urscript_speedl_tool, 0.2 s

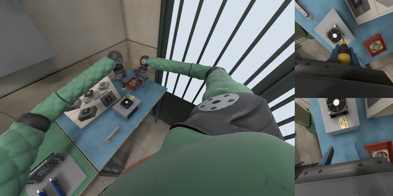R -69 604 649, -26 91 -34, -81 -1 58, 66. L -188 510 553, 1 100 0, -4 0 100, 29. Base. Head -38 50. Camera 768, 0 77 64, 100 0 0

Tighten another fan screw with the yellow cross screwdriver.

speedl(in_tool([0.000, 0.000, 0.000, 0.00, 0.00, 0.00]), a=5) # right
rq_move(102) # right
speedl(in_tool([0.003, -0.002, 0.019, 0.00, 0.00, 0.00]), a=5) # left
rq_move(255) # left
set_base([0.000, 0.000, 0.00])
set_head([0.00, 0.00])
